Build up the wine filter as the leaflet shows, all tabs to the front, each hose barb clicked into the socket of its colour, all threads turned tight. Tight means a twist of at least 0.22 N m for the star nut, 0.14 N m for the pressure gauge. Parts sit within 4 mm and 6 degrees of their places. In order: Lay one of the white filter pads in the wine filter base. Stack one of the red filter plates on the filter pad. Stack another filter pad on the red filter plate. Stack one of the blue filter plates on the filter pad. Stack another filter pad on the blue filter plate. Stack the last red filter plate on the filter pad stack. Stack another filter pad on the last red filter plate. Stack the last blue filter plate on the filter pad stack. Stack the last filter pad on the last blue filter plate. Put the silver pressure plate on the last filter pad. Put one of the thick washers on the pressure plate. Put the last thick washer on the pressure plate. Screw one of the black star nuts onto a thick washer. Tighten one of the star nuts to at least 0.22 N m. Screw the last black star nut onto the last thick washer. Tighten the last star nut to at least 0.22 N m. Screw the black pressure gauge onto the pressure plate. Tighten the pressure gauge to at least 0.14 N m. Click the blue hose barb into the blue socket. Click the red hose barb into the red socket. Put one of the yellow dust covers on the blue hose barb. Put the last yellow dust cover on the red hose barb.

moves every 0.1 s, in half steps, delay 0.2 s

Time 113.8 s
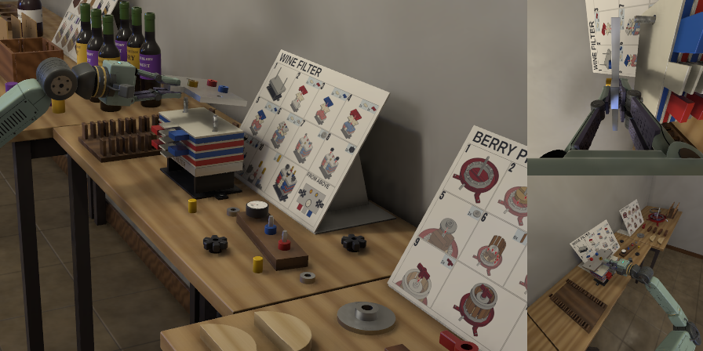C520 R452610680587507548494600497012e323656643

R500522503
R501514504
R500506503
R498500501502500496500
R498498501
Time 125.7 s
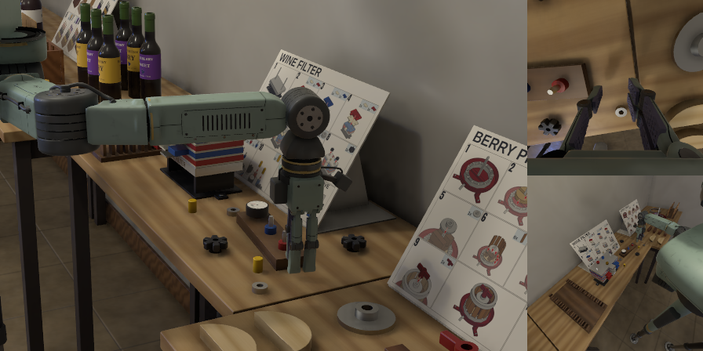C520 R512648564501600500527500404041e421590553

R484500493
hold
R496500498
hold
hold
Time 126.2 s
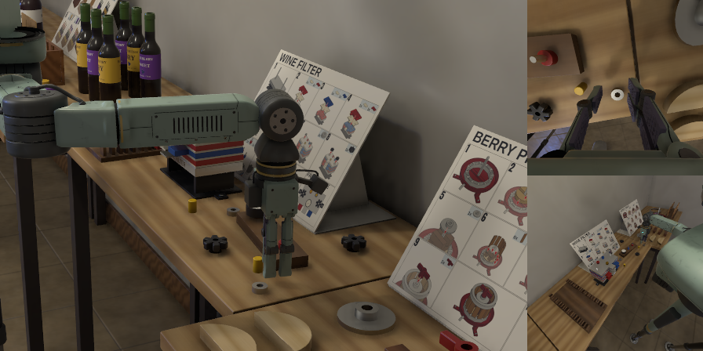C520 R507648562500600500527500404041e417590552

R499500498
hold
R499500498
R492500496
R482500491
R481500490
R484498493
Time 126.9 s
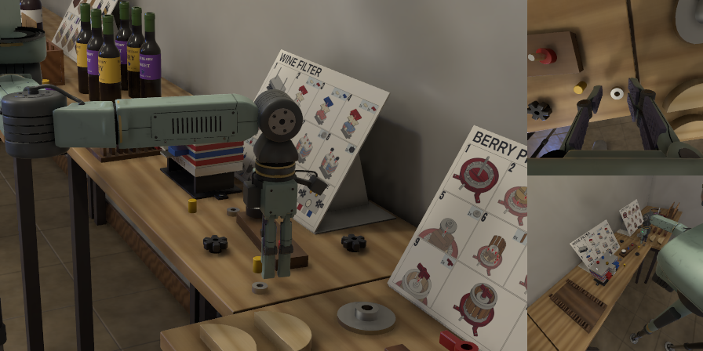C520 R506648561500600500527500404041e415590551

R488500495
R492500496
R496500498
hold
R499500498
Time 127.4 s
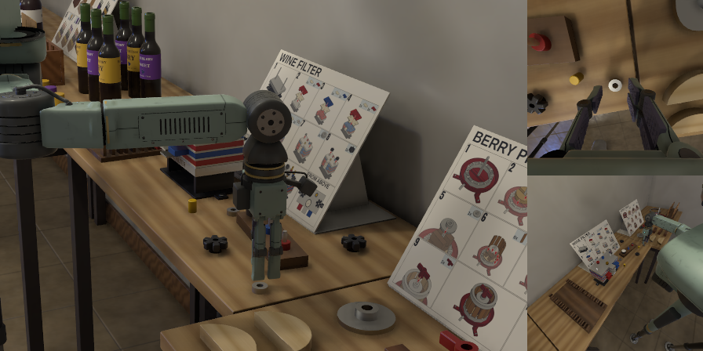C520 R502648559500600500527500404041e412590550

hold
hold
hold
R501526502
R500550500
R500548500
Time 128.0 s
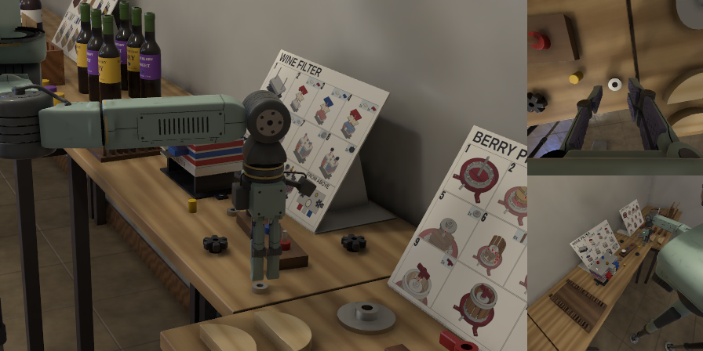C520 R502650559500600500527500404041e412591550

R500526500500500500460
R500508500500500500460
R500504500
hold
hold
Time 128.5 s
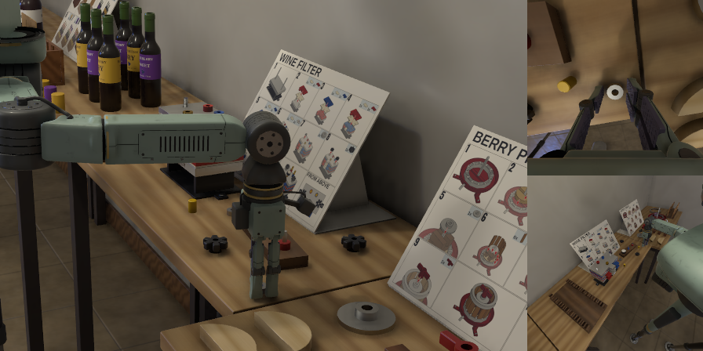C520 R502657559500600500527500404029e412594550

hold
hold
hold
hold
hold
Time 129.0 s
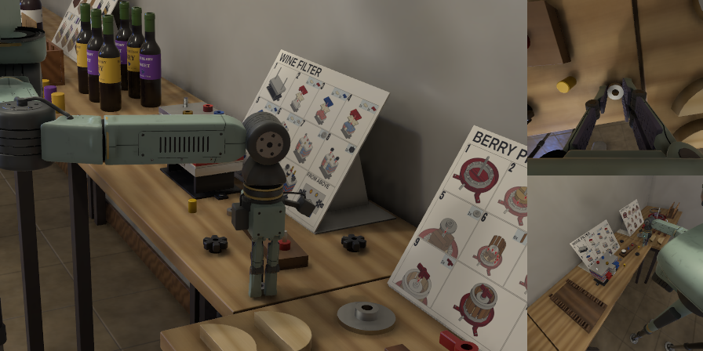C520 R502657559500600500527500404023e412594550

R500460506
R497422518
R488418554e497464503
R482440591
R478456610
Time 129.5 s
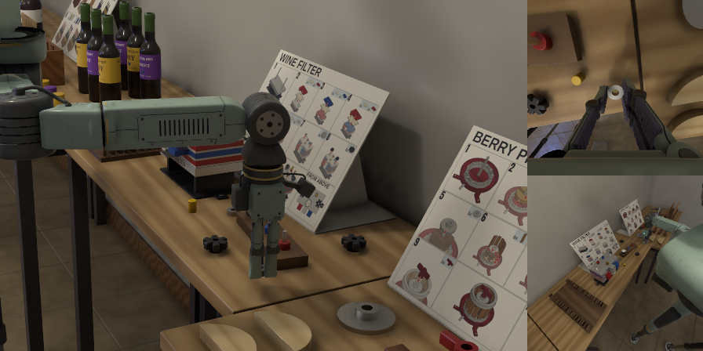C520 R501645564500600500527500404023e412589550

R477456619
R474458621
R475460620
R475460620
R477460619
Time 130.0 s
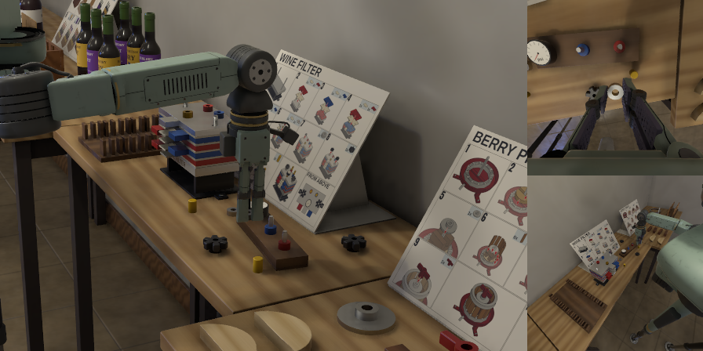C520 R494634593500600499527499404023e414581552

R477460621
R477460619
R476460617
R476458617
R475458620
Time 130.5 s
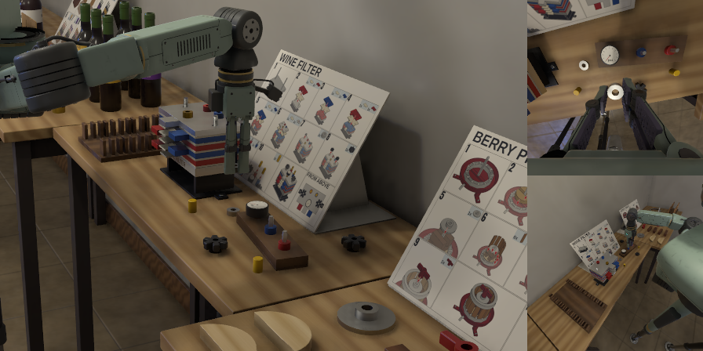C520 R487623623500600499527499404023e425572559

R477460619e561466554
R477460619
R477458619e568482566
R477458616e572494570
R479464609e563488572
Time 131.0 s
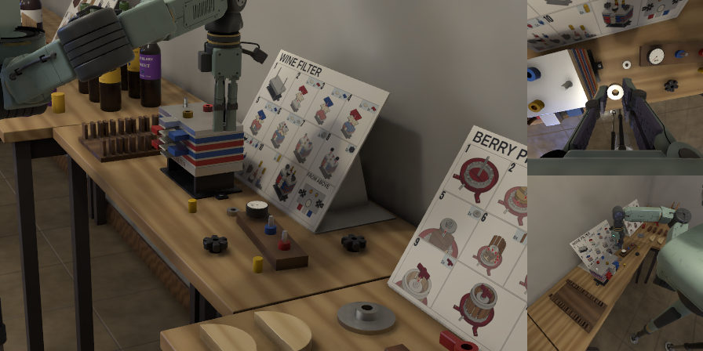C520 R480613654500600499527499404023e440563574

R487490571
R493516526
R498524501
R500516497
R502508499
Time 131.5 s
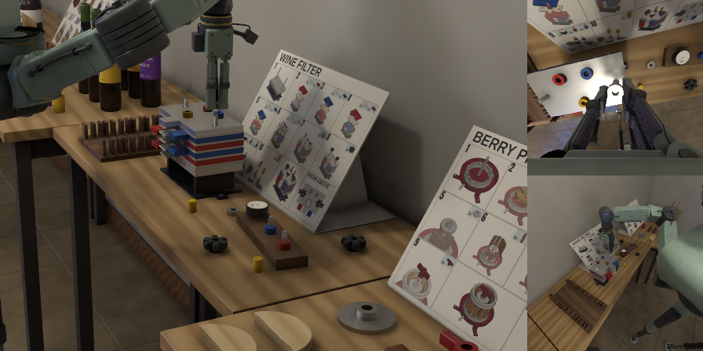C520 R477611669500600500527500404023e448562584

R502506499
hold
hold
hold
hold
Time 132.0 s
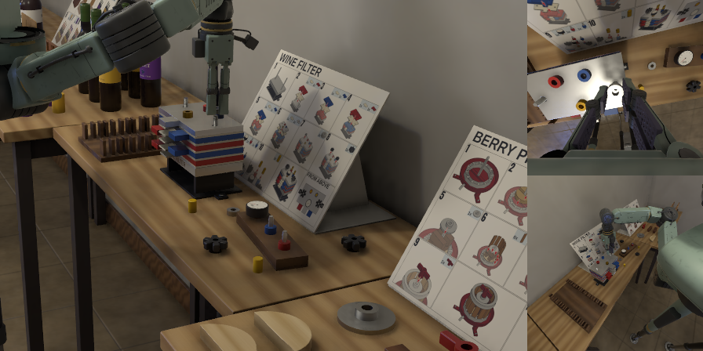C520 R477613669500600500527500404023e449563584

R500504500
R499508498
R499510498
R500510500
R500512500
R500512500
R500512500
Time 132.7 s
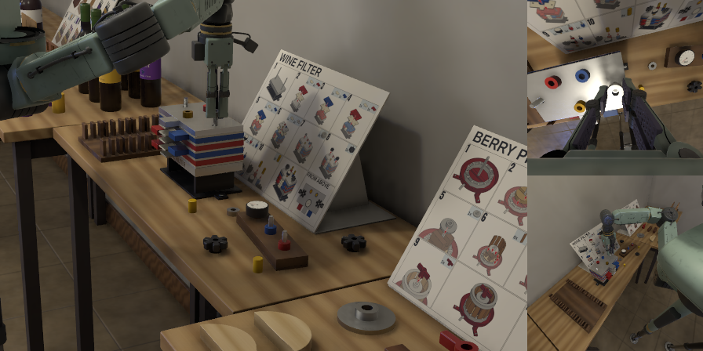C520 R477615669500600500527500404023e449564584

R500510500
R500510500
R500510500
R500512500
R500510500
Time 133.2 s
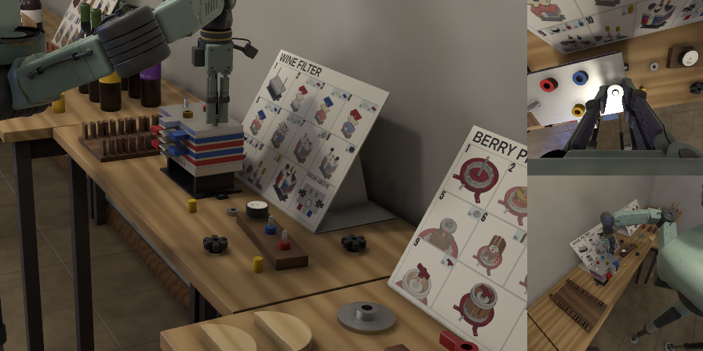C520 R477618669500600500527500404023e449565583

R500506500
hold
hold
hold
R500500500500500500513
hold
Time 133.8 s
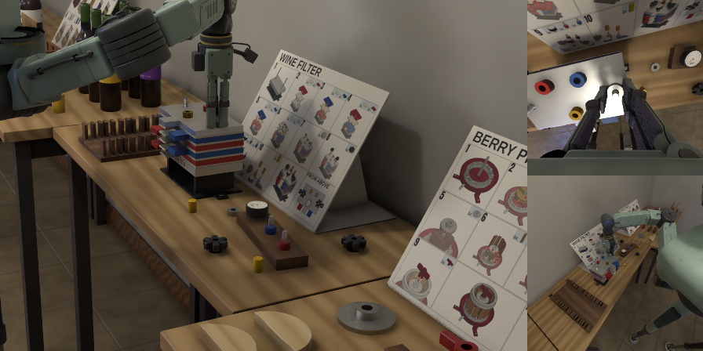C520 R477619669500600500527500404023e449565583

hold
hold
hold
hold
R500480500
R500448500
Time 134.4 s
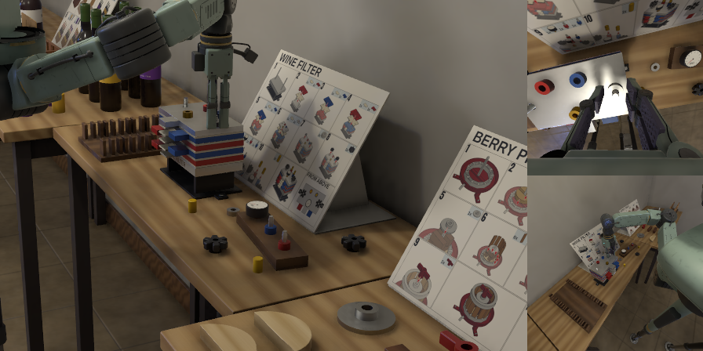C520 R477619669500600500527500404036e449565583

R515436480500518500506
R538454442500552500500e474492475
R547502419500580500500e472522458
R537556422500588500500e471530454
R522596432498588501500e470528455
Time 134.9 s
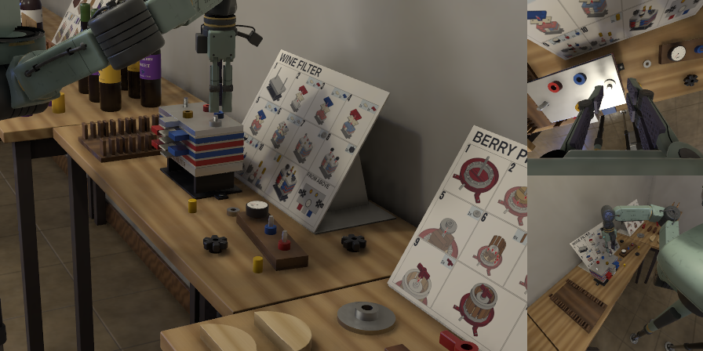C520 R482609662500600500504500400042e445563579

R513612437500588500500e468524459
R511616438500588500500e469528460
R511614441499586498500
R508594454499566498500
R503564476500534500500
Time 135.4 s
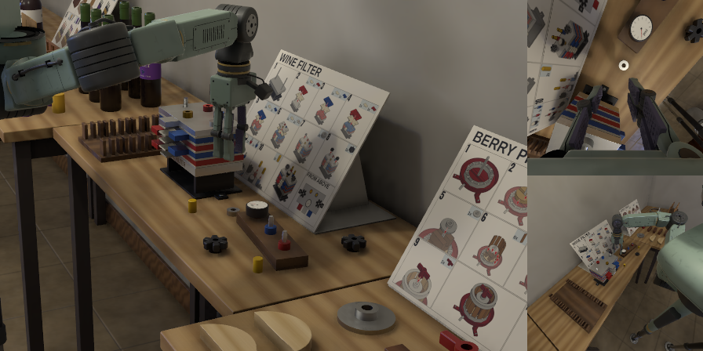C520 R487634645499600500432500427042e437571568

R500536494
R500520500
R500512500
R500506500
hold
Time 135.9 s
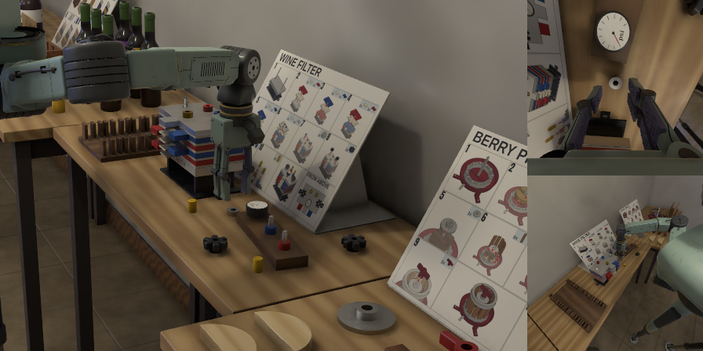C520 R488648640499600500417500444042e437574567

hold
hold
R499526498
R500550497
R500548497
